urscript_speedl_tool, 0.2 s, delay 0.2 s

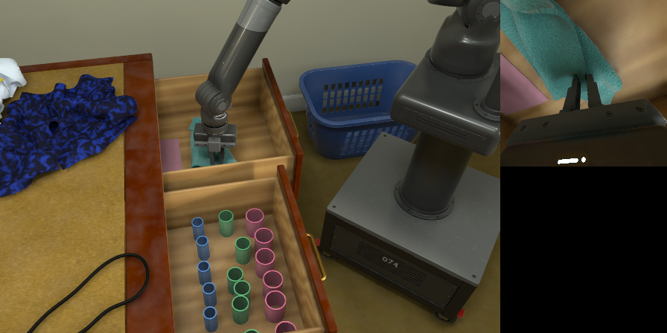R -93 955 923, -1 100 0, 100 1 -5, 14. Camera 977, 0 73 69, 100 0 0

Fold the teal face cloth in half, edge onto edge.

speedl(in_tool([0.000, 0.000, 0.006, 0.00, 0.00, 0.00]), a=5)
rq_move(243)
